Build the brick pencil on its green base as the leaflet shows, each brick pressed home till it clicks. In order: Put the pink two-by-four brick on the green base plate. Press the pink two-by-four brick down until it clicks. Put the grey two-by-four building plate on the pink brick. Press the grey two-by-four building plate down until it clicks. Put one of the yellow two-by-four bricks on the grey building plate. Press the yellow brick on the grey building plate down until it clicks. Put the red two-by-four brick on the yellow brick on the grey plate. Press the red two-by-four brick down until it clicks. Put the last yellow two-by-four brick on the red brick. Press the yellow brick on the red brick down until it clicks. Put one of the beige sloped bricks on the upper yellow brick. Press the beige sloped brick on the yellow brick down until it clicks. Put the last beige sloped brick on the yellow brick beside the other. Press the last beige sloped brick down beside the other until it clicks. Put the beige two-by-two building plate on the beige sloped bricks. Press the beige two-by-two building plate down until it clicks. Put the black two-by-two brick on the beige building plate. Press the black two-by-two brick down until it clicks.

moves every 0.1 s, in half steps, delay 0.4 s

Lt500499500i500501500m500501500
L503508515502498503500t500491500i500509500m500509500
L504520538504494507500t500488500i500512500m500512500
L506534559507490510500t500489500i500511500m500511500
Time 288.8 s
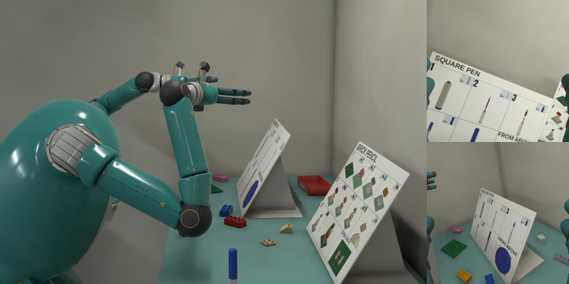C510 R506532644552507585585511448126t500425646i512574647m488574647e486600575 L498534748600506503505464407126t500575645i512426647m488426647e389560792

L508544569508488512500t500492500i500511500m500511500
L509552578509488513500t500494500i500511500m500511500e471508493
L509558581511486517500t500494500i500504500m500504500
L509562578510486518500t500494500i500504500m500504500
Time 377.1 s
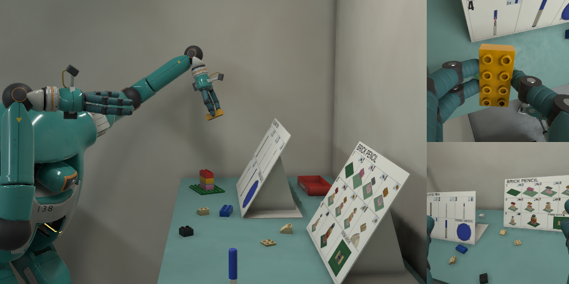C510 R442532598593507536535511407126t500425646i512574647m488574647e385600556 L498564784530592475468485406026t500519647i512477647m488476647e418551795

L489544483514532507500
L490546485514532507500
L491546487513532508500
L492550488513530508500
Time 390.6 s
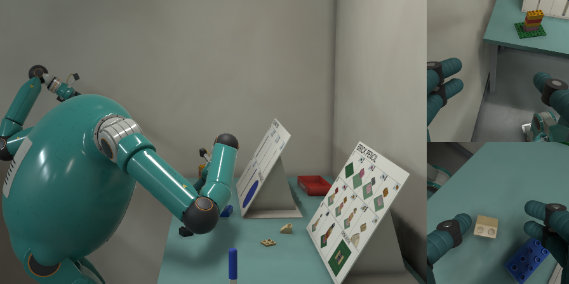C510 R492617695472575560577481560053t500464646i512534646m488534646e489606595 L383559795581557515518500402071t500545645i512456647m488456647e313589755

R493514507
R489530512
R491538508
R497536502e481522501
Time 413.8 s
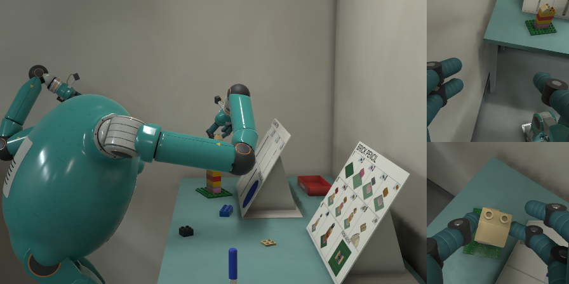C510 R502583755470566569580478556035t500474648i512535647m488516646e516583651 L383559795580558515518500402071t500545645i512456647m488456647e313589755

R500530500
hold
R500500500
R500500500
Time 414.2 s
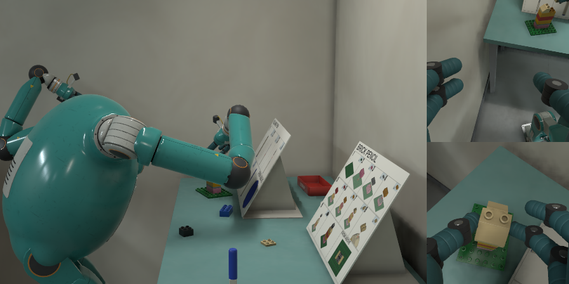C510 R501598757467565568578478559035t500474648i512535647m488516646e513592651 L383559795581557515518500402071t500545645i512456647m488456647e313589755

R500502500
R502510503501498502500
R503518505505498504500
R502522506
R497522507501498502500
R497516507
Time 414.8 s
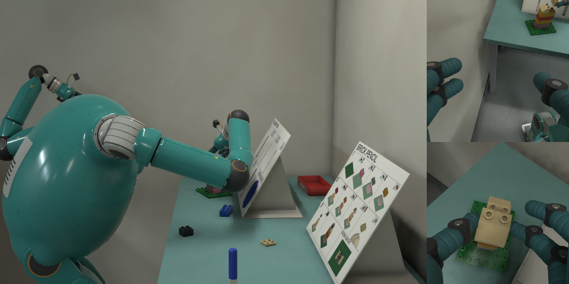C510 R501600757467565568578478559035t500474648i512535647m488516646e513593650 L383559795581557515518500402071t500545645i512456647m488456647e313589755

R499508506
R499504503
R500504500
R500508500
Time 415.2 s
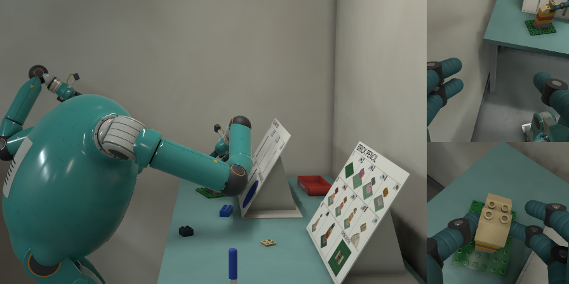C510 R501604759465563569578479559035t500474648i512535647m488516646e511597651 L383559795581557515518500402071t500545645i512456647m488456647e313589755

R500510500
R500508500
hold
hold
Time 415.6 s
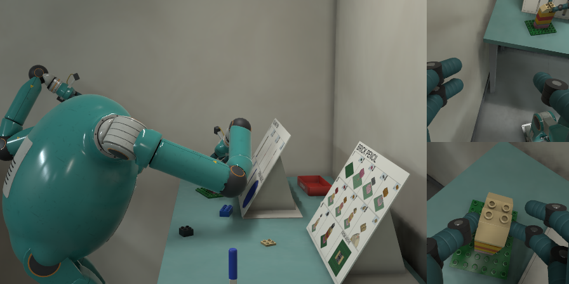C510 R501605759465563569578478559035t500474648i512535647m488516646e511597651 L383559795581557515518500402071t500545645i512456647m488456647e313589755

Rt500484499i500495500m500510500
Rm500508499
Rt500484498m500508498
Rt500495499m500511500
Rt500504499m500507501
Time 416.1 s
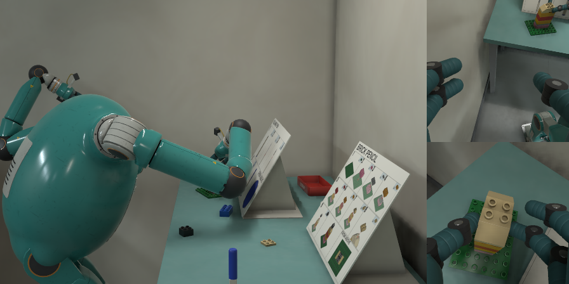C510 R501606759465563569578478559037t500472647i512534647m488517646e511597651 L383559795581557515518500402071t500545645i512456647m488456647e313589755

Rt500507500i500499500m500504502
Rt500507500
hold
hold
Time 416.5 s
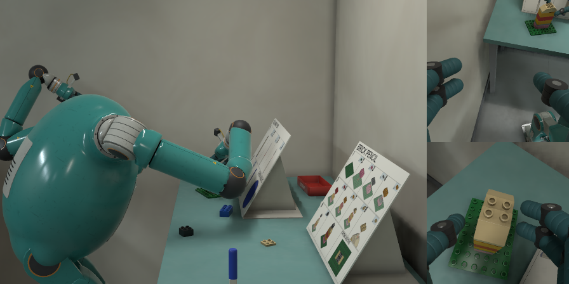C510 R501606759465563569578478559052t500461646i512530647m488530646e511598651 L383559795581557515518500402071t500545645i512456647m488456647e313589755

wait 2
R500476500498504504500t500494500i500510500m500510500
R504456502496508508500t500489500i500514500m500514500
R524464508493514514500
R546486515489518519500i500507500
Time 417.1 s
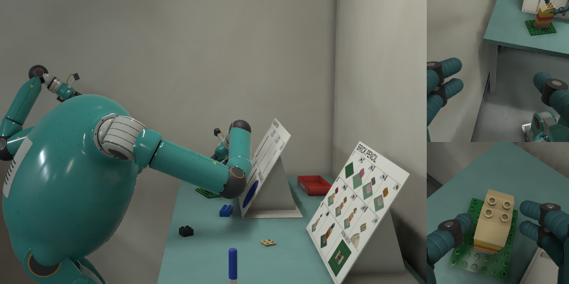C510 R501606759465563569578478559047t500466646i512530647m488530647e511598651 L383559795581557515518500402071t500545645i512456647m488456647e313589755

R549500515488520522500
R538508513491518518500
R522514507495512511500
R507518503e501500497
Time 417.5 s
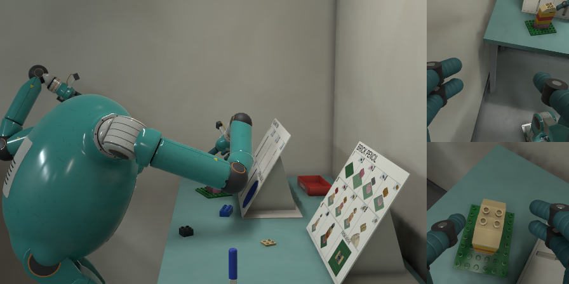C510 R505600760465563569583488554069t500456646i512542647m488542647e513593654 L383559795581557515518500402071t500545645i512456647m488456647e313589755

R500524500e498506494
R500526500
R499534498
R499540498t500501500
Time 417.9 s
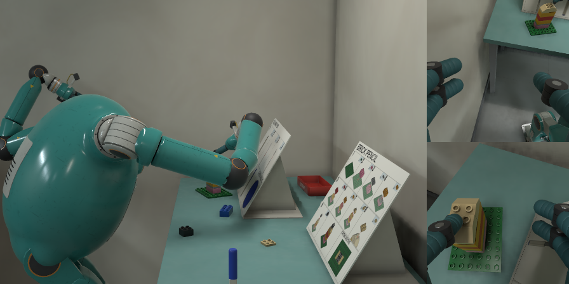C510 R512602763465563569589500545071t500455646i512544647m488543647e513592655 L383559795580557515518500402071t500545645i512456647m488456647e313589755

R500538500
R500532500
R500512500
R500492500
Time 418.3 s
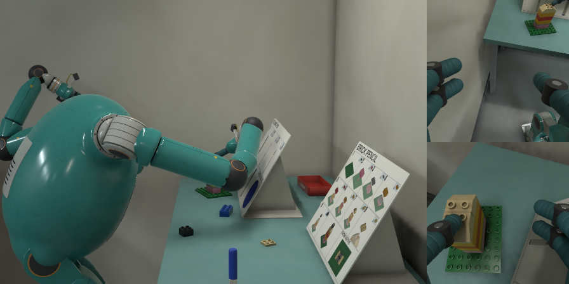C510 R512604762464562570589501545071t500455645i512544647m488543647e512594655 L382559794581557515518500402071t500545645i512456647m488456647e313589755

R500488500
hold
R499496498
hold
